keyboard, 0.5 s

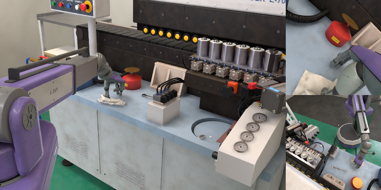R -129 613 1349, 1 100 2, 64 -3 77, 56, tips 15 13 122, 24 83 123, 6 84 123, -9 31 79, -18 32 70. Camera 669, 1 41 91, 100 -2 0

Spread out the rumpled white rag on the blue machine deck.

> a6 s7 q2 x12 thumb 0 3 0 index 0 -6 -1 middle 0 -7 0
